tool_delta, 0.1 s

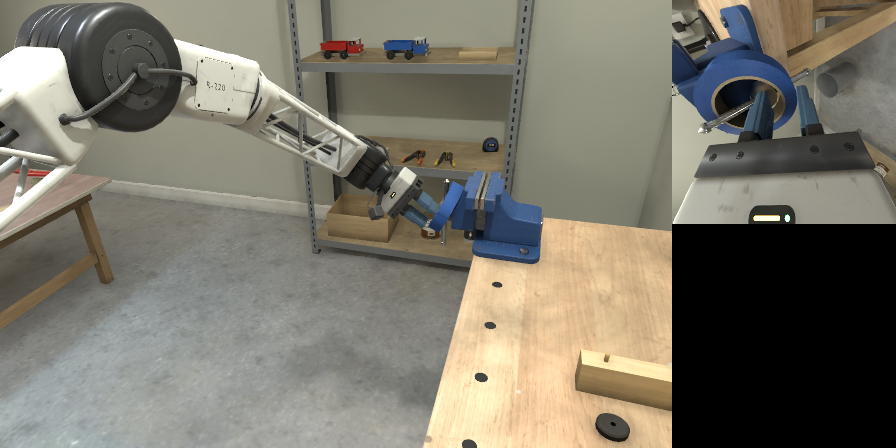R 171 503 962, 76 58 -29, -54 81 21, 31. Camera 1425, -3 47 88, 100 6 0

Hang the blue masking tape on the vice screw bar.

R500500500500500500505
